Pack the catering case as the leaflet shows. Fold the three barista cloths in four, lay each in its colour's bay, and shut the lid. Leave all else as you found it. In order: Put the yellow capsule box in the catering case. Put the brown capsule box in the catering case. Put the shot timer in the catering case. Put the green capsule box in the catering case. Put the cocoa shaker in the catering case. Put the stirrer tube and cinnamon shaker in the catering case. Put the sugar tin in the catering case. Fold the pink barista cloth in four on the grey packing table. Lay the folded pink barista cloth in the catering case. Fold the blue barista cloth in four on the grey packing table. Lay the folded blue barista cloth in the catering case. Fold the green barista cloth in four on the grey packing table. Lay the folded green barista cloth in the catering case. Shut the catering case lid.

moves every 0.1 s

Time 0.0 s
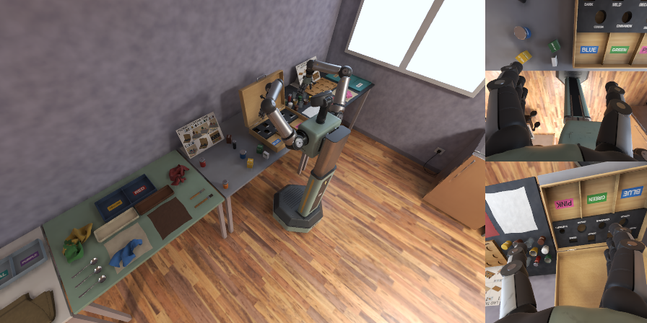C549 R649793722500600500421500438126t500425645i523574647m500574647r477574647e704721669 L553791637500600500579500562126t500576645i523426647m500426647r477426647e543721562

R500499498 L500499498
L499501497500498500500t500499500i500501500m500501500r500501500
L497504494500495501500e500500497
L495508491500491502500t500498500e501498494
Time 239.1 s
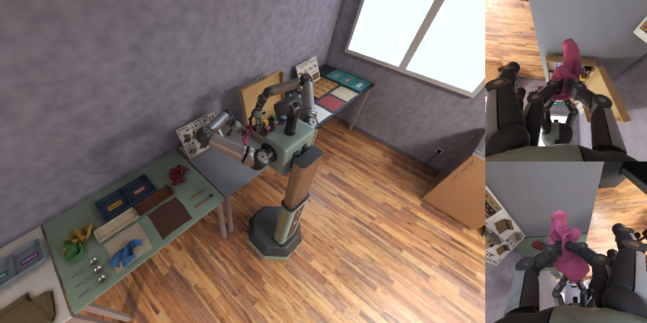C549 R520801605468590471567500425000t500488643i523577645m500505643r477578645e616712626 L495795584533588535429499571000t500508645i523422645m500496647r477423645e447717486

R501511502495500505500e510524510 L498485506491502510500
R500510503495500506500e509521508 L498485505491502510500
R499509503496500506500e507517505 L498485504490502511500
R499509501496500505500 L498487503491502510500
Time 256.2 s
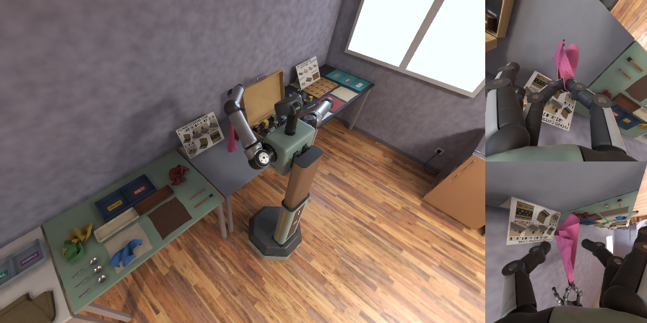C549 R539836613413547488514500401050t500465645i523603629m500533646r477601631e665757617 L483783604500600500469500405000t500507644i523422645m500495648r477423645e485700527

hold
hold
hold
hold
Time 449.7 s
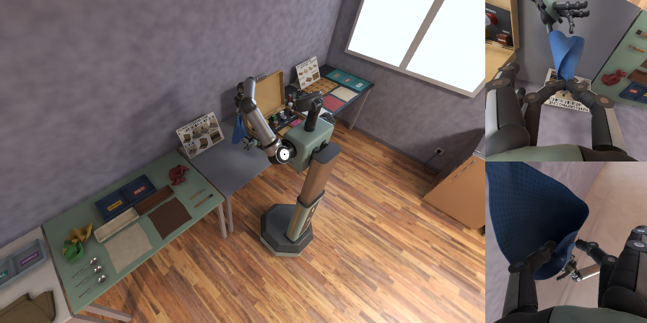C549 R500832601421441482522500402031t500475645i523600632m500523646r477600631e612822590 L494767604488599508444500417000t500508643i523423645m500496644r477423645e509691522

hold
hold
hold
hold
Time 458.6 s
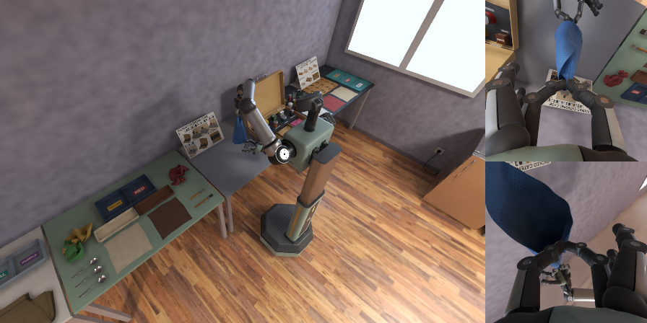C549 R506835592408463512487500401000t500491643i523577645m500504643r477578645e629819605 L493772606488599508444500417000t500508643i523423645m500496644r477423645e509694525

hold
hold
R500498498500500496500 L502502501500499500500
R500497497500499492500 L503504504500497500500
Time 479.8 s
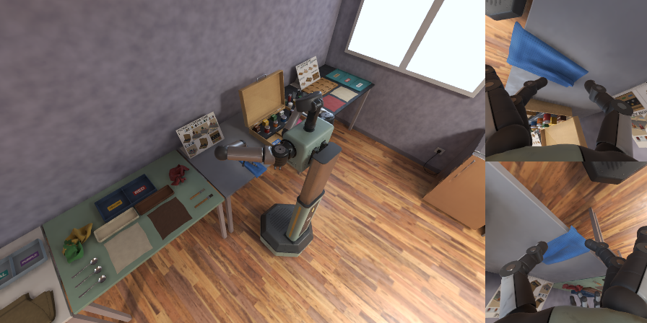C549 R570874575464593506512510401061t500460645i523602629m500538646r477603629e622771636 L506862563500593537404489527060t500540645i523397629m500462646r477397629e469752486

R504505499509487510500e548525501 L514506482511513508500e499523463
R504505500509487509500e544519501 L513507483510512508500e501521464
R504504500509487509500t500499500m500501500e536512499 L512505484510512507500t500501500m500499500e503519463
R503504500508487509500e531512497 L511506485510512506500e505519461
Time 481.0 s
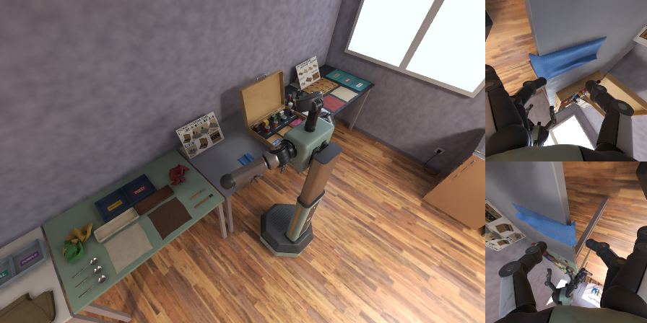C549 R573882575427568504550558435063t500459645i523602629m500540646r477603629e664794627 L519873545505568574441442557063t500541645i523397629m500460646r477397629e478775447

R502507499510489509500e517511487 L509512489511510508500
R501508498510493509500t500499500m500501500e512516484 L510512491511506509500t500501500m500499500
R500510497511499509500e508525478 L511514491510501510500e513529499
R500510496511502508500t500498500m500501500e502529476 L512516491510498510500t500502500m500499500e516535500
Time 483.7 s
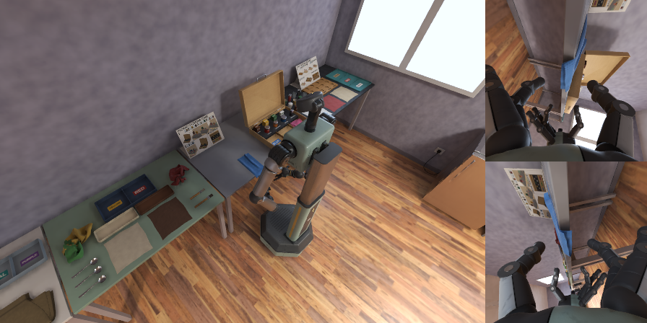C549 R569901568408519535514598485069t500456645i523602629m500542646r477603629e665831577 L537901539476518595487402515069t500544645i523397629m500458646r477397629e523826452

R490500499t500502500m500498500e497502496 L499500507t500498500m500502500e500500499
R484500500m500496500r500499501 L497500511t500497500i500501501m500505500r500501501e502500497
R482501500t500507499i500498502m500489499r500496503 L496501512t500492500i500503502m500512499r500504504e502500498
R481502501t500502500i500501500m500498500r500499500 L496500513t500498500i500501500m500502500r500501500e500500502
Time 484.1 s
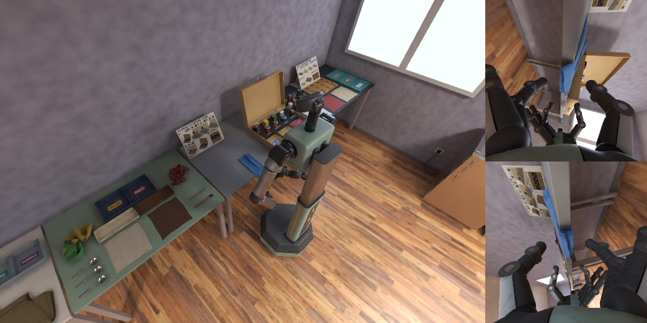C549 R562902568408519535514598485060t500459645i523602630m500536646r477601631e662832576 L536902544476518595487402515058t500540645i523399631m500464646r477399631e524826451

R483501501t500504500i500500501m500495500 L497500513t500495500m500506500r500501500
R485500503i500501499m500501501r500503498 L496500512t500499500i500498498m500498501r500498498
R487500504r500501500 L495500510
R489500505t500501500r500501500 L494500509i500499500
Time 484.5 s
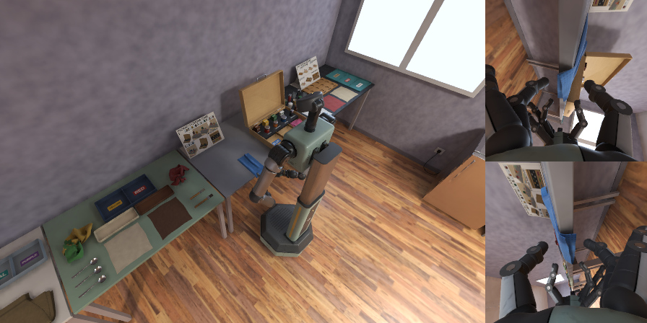C549 R555902569408519535514598485058t500461645i523600632m500536647r477603629e658833575 L533902549476518595487402515057t500539645i523398629m500464647r477398629e523827454

R491500505t500501500i500502498 L494499509t500499500m500499500
R492499506i500504496 L495499509
R493498506i500504496 L496499508
R494498505 L497499507
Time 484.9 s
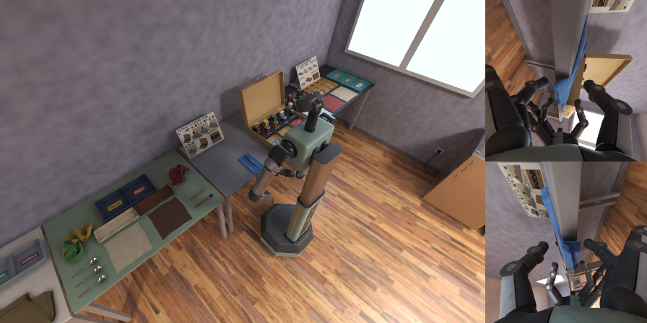C549 R551902572408519535514598485058t500462645i523599632m500537647r477603629e655833576 L531902553476518595487402515057t500538645i523397629m500464647r477397629e522827456

R496499504i500503497m500499500 L497499505m500501500
R498499503i500504496 L498499503
R499499502
Ri500504496
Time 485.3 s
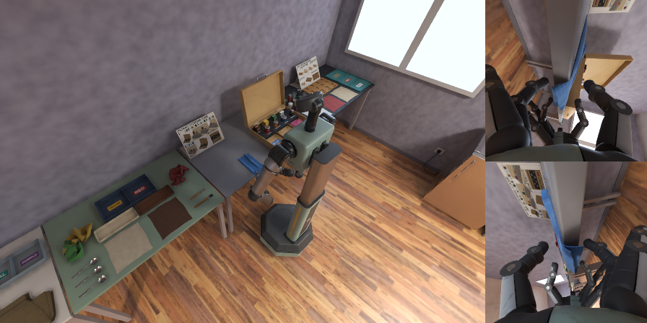C549 R550902573408519535514598485057t500462645i523599632m500536647r477603629e655833577 L530902554476518595487402515056t500538645i523398629m500464647r477398629e521827456

hold
R501499500
hold
Rt500502500i500504496m500499500 L500499500t500498500m500501500
R501499499t500503499i500504497m500495499 L500499499t500497500m500505499r500501501
R501498499t500501500m500498500 L500498498t500499500m500502500r500499500
R502498499 L500498497t500499500m500502500
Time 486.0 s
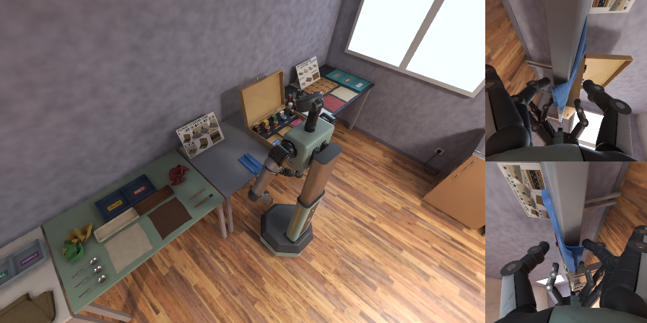C549 R550901573408519535514598485052t500463645i523601631m500533646r477603629e655833577 L530902554476518595487402515052t500537645i523398629m500467646r477397629e521826456

R503497498t500506500i500501499m500492499r500499501 L500497497t500493499i500501501m500509499r500502502
R503497498t500501500i500501499m500499500r500499500 L501497498t500499500i500500499m500501500r500501501
R503497498t500504500m500496500 L501497498t500496500m500504500
R503497498t500505500m500501500r500501499 L501497497t500496500i500499499m500499500
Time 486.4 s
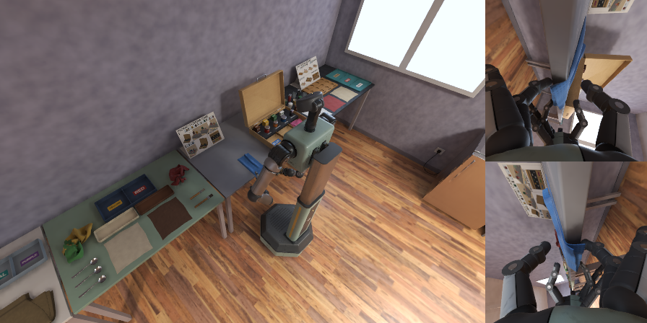C549 R551900573408519535514598485049t500466645i523602630m500532646r477600632e656833578 L530901553476518595487402515047t500534645i523400631m500469647r477398630e520826455

R503497497 L502497497r500499499
R502498497t500505500 L502497497t500495500
R502498498t500505500 L502498497t500495500
Rt500505500r500502498 L502498497
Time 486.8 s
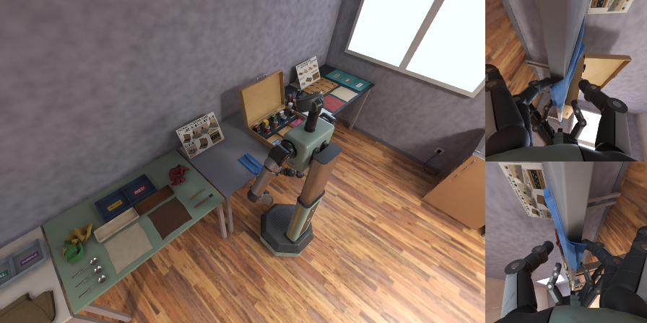C549 R551900572408519535514598485044t500471645i523602629m500532646r477601631e656832578 L530900552476518595487402515042t500529645i523399631m500469646r477398630e520825454

R501499498t500505500 Lt500496500
R501499498t500505500 L502498499t500496500
R502499498t500505500 Lt500496500
R502499499t500505500 Lt500496500
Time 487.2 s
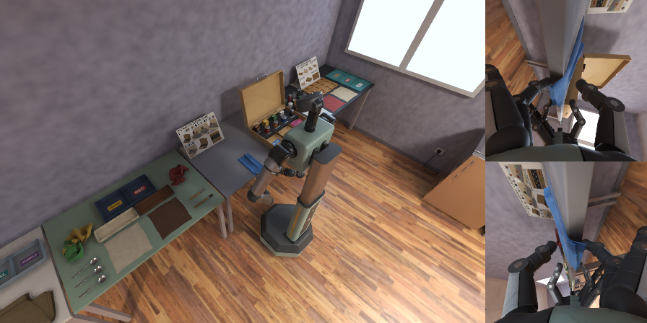C549 R552899571408519535514598485038t500476645i523602629m500532646r477600631e657832578 L530899552476518595487402515038t500525645i523399631m500469646r477399630e520825454

Rt500502500m500497500 Lt500496500
Rt500506498i500497503m500488498r500500499 Lt500496500
Rt500501500i500500499m500499500r500502498 L502499500t500496500
Rt500504500m500498500 Lt500499500m500502500
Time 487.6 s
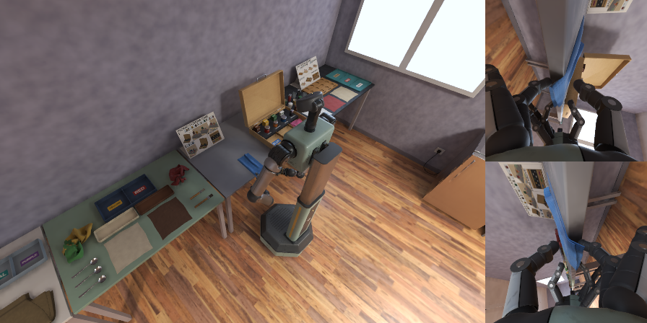C549 R552899571408519535514598485027t500480644i523602630m500525645r477598633e657832578 L530899552476518595487402515034t500520645i523399631m500469646r477399630e520825454

Rt500502501i500501499m500499501 Lt500494498i500500499m500511498r500501500
Rm500493501 Lt500499500i500498498m500501500r500499499
Rm500490500 Lt500498500i500498498m500502500
Rt500505498i500502498m500493498 Lt500500501m500502501
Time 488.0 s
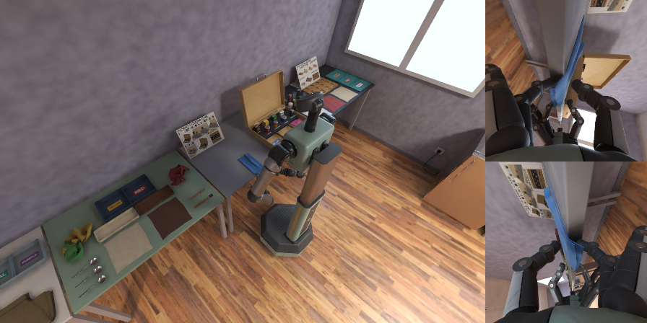C549 R552899571408519535514598485023t500482645i523601631m500522647r477599632e657832578 L531899552476518595487402515027t500518644i523401632m500473646r477401632e520825454

Rt500515495i500499501m500482493r500500499 Lm500507501
Rt500522491i500495504m500473488r500497503 Lm500511501
Ri500493505m500477489r500494504 Lt500492498i500499499m500511497r500499499
Rt500490503i500504496m500507505r500504497 Lt500500501i500497497m500501499r500498498
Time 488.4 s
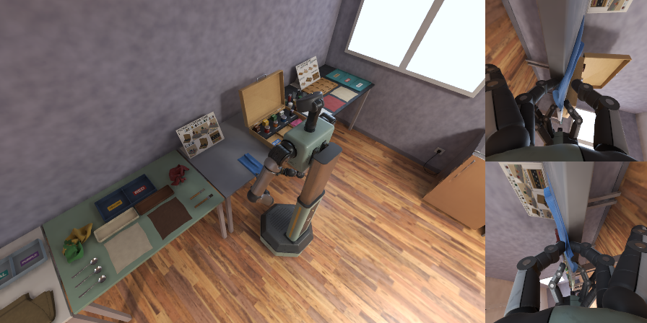C549 R552899571408519535514598485000t500492642i523596635m500510642r477595635e657832578 L531899552476518595487402515018t500517645i523400632m500482647r477400631e520825454

Rt500488504m500508506r500506495 Lm500502500
Rr500508493 Lt500499500i500497497m500502500
R501499500t500494502m500506504 Lt500494498i500499499m500511497r500499499
Rt500499500 Lt500501500i500497497m500501500r500497497
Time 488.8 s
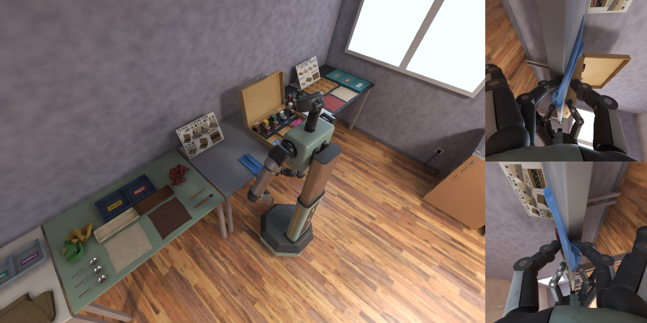C549 R552899571408519535514598484016t500482645i523602629m500515647r477600632e657832578 L531899552476518595487402515012t500515645i523401633m500486645r477401632e520825454

Rt500501500r500504496 Lt500502500i500497498m500499501r500496496
Rr500504496 L501499500r500496496
R500499501t500501500r500504496 Li500496496
Lm500499501
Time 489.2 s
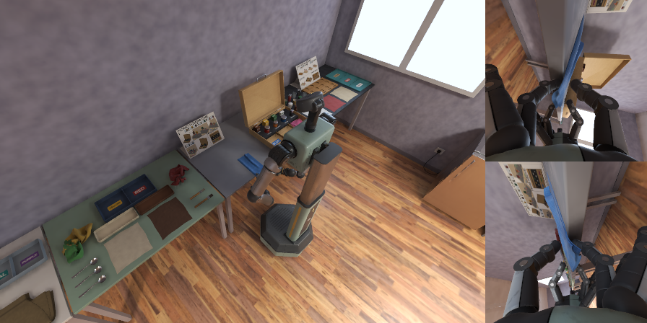C549 R552899571408519535514598484016t500483645i523602629m500516648r477599632e657832578 L531899552476518595487402515013t500516645i523399631m500485646r477401632e520825454

Rm500502500
Lm500499501
L500500501
Rm500501500
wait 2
Rt500504500m500495500r500504497 Lt500497500m500502500
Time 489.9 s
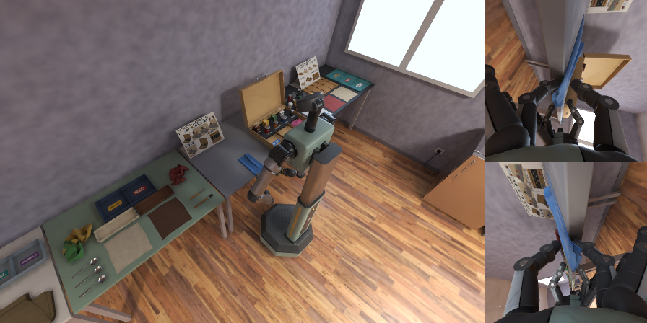C549 R552899571408519535514598484016t500483645i523602629m500517647r477599632e657832578 L531899552476518595487402515013t500517645i523398629m500486646r477401632e520825454

Rt500506498i500499501m500491497r500503497 Lt500498500i500500501m500504499r500497497
Rt500513495i500496504m500480492r500500499 Lt500492497i500503503m500513495r500499499
Rt500519491i500494505m500471485r500495504 Lt500485493i500506505m500524488r500501501
Rt500515493i500494505m500479489r500494505 Lt500482491i500506505m500527485r500504503
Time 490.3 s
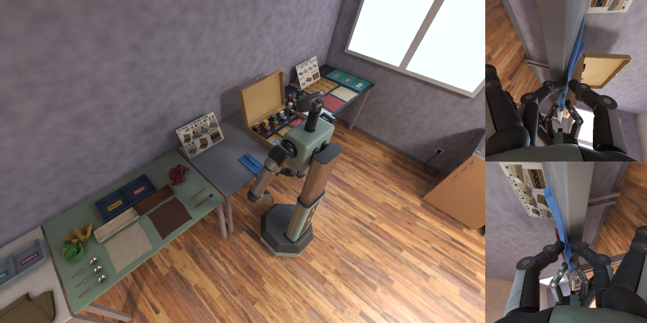C549 R552899571408519535514598484001t500489643i523600631m500507644r477599632e657832578 L531899552476518595487402515000t500512643i523400631m500494643r477403634e520825454

Rt500508497i500494505m500489495r500494505 L500499500t500487494i500506505m500518491r500506505
Rt500507498i500494505m500491497r500494505 Lt500493498i500506505m500509497r500508506
Rt500513494i500493505m500481491r500493505 Lt500495499i500507505m500507498
Rt500517491m500475486r500493504 Lt500494498i500507505m500508497r500505503
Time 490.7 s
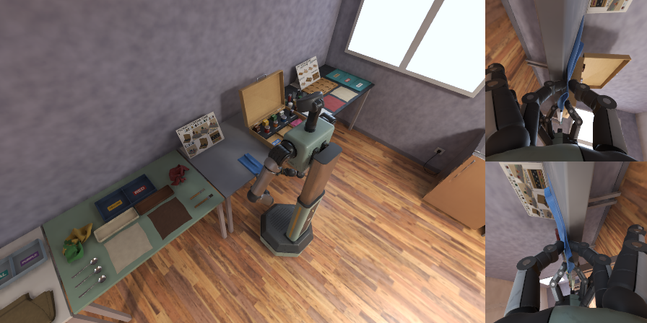C549 R552899571408519535514598485001t500490644i523593637m500508644r477593637e657832578 L531899552476518595487402515000t500512643i523407637m500494644r477410639e519825454

Rt500518491r500495503 Li500507504r500502501
Ri500495503r500495503 Lt500493497i500507504m500509496
Ri500494503r500493504 Lt500492497m500510496r500502501
Ri500494503r500494503 Lt500491496i500506503m500512494r500504502
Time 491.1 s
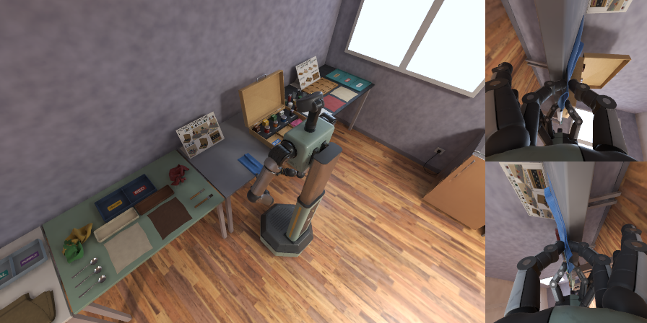C549 R552899571408519535514598485000t500490644i523587641m500507644r477585642e657832578 L531899552476518595487402515000t500512644i523415642m500494644r477412641e519825454

Ri500495503 Lt500490496i500505503m500513494
Ri500495502r500497501 Li500505502r500504502
Ri500495502r500497501 Lt500489496i500504502m500514494r500504502
Ri500497501r500497501 Li500502501m500514493r500504502
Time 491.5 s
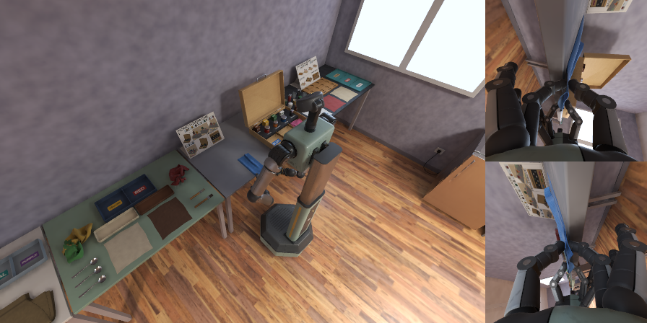C549 R552899571408519535514598485000t500490644i523579644m500507644r477579644e657832578 L531899552476518595487402515000t500512644i523421645m500494644r477418643e519825454

Ri500498501 Lt500488495i500502501m500516492
Lt500485493m500520490r500503501
Lm500520489
Lt500483492m500523487r500502501
Lt500482491m500524486
Lt500481491m500525486
Lr500501500
Lm500525485
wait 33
R500497500499500499500 L500497501499500498500
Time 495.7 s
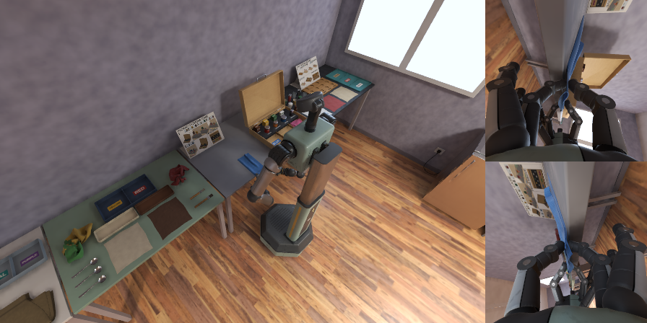C549 R552899571408519535514598485000t500490644i523578645m500507644r477578645e657832578 L531899552476518595487402515000t500511644i523422645m500494644r477422645e519825454

R500494500497500498500 L500493501497500497500
R501490500495500496500t500515492i500499500m500478488r500499500 L500489501495500496500t500484492m500522488
R501486500494500495500t500509496m500486494r500499501 L501486500494500495500t500490496i500501500m500514494r500501501
R500483500494499495500t500507497m500490496 L502484500494500495500t500492497m500510496
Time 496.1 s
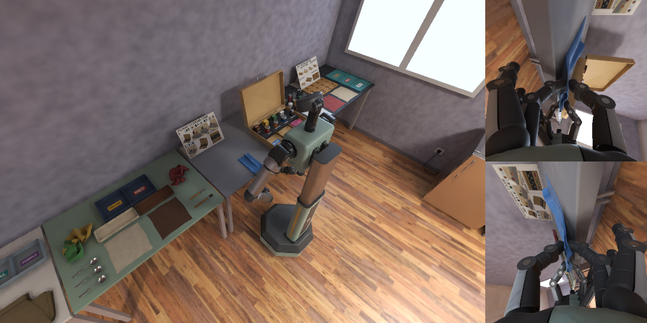C549 R552895571410527534520596478000t500490644i523577645m500508645r477577645e660830584 L530895552477526594480404522000t500511644i523423645m500494645r477422645e513821451

R500483499494499495500 L502483500494500495500
R500482499494500494500 L500482500493500494500
R500481499493500494500 L499481500493500494500i500499500m500511495r500500499
R499479501492500494500i500501500 L499480502493500494500
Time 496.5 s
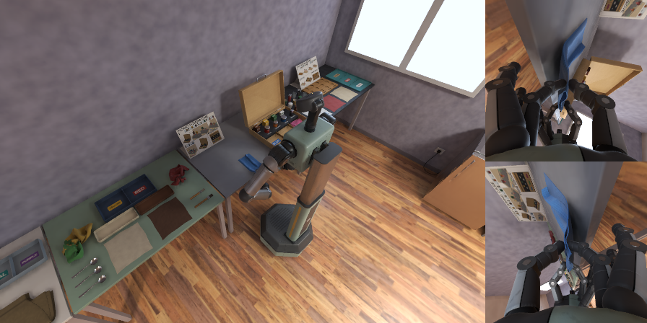C549 R552888571412538530528591469001t500490644i523577645m500508645r477577646e664826592 L530888553479537591472409531000t500511644i523423645m500493645r477423646e505814447

R497478503492500493500 L499480504492501493500r500499499e478480498
R496477504492500493500e502487522 L498478505492501492500
R495476506491500493500 L496477506491500492500
R496475508491499493500 L495476507491500493500
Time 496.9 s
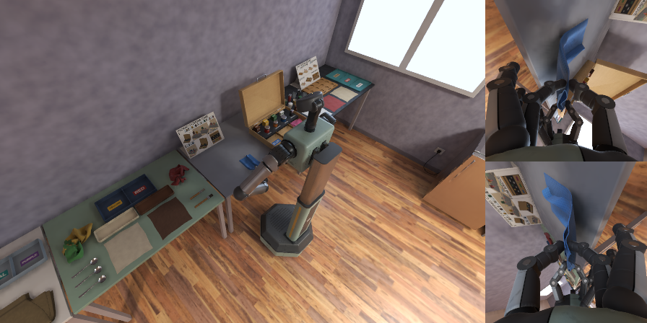C549 R550878573417551525538582458001t500490644i523578645m500508645r477577646e666820601 L529879555485550585462418542000t500511644i523422645m500493645r477423645e496804446

R496475509492499493500r500501499 L496475507492500493500
R495475509492500493500t500508497m500488495 L496474508492500493500
R494474509491500493500 L496473509492501493500
R494477508492500494500t500507497m500489495 L496476508493501493500
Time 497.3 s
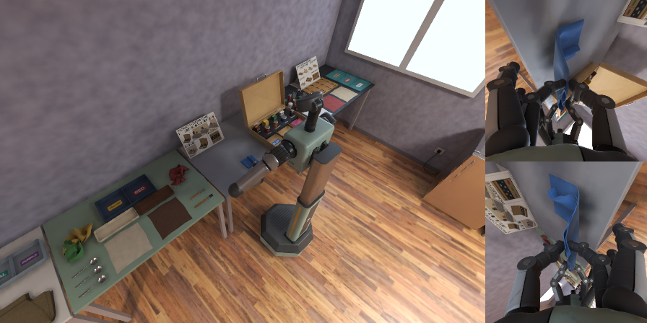C549 R548868577424562517547572448001t500490644i523578645m500508645r477578645e666813610 L527868558491562578454428551000t500511644i523422645m500493645r477422645e489795446

R495480507494500494500t500509496m500487494 L495479506494500494500t500490495m500514493
R497485504496499496500t500508497m500489495 L496484504495500496500t500491496m500512494
R499489503497499498500t500510496m500486493 L498488503497500498500t500492497m500511495
R501494501498500499500t500508497i500499500m500488495r500499501 L500493501498500499500
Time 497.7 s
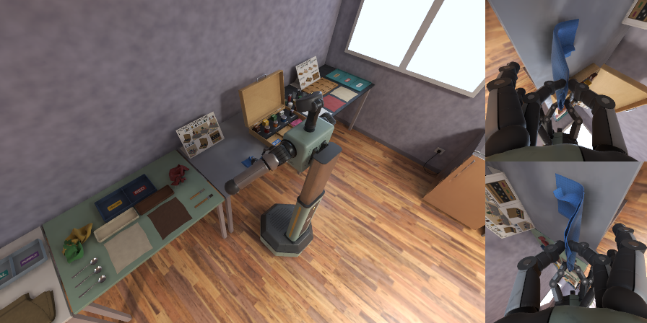C549 R546861579428568513551565444001t500490644i523578645m500508645r477578645e665808616 L525861560495567574449435556000t500511644i523422645m500493645r477422645e484788446

hold
hold
L501500500
Ri500501500
hold
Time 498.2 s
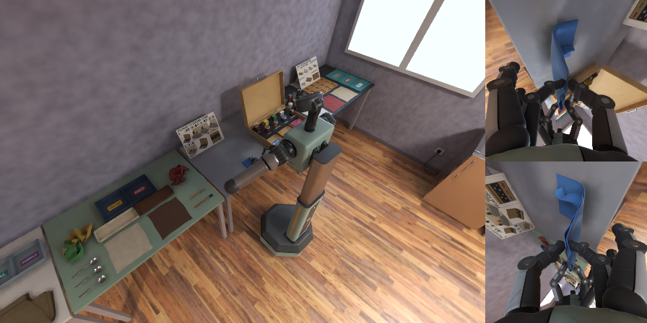C549 R546861579428568512551564443001t500490644i523578645m500508645r477577646e665807616 L525861560495568573449436557000t500511644i523422645m500493645r477422645e484788447

hold
Rr500501499
hold
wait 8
R499493503498500498500 L498492503499501498500
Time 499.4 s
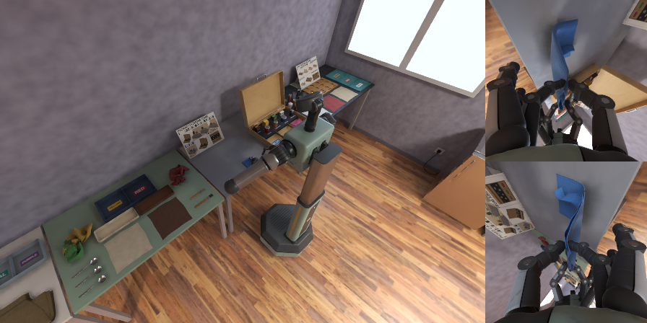C549 R546861579428569512552564443001t500490644i523578645m500508645r477578645e665807616 L525861560496569573449436557000t500511644i523422645m500493645r477422645e484788447

R496485508496500496500 L496485507497501496500
R494479511495500496500t500509496m500486494e483480521 L494482511495500495500t500491496m500513494
R495477512494500495500e474473527 L493480513493500495500
R494475515493500493500t500511495m500483492e468472527 L492477513492500494500t500489495m500516492
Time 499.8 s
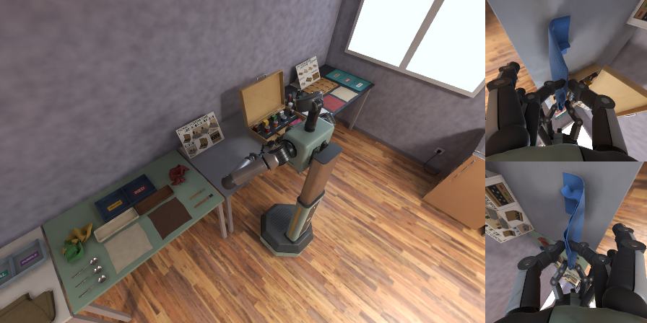C549 R543852584433574507555556438001t500490644i523578645m500508646r477578645e659800624 L522853565501574568444444562000t500511644i523422645m500493645r477422645e479782451

R493474517492500492500t500513494m500480490e466474522 L490473514491500493500t500487494m500519490
R493473517491500491500t500515493m500477488e468475519 L490472514491500493500t500485492m500522488
R493473517491500491500t500517492m500475486e471474516 L491473514491500493500t500483491m500524486
R494474516491500491500t500519490m500472483e475471516 L492474514491500493500t500481490m500527484
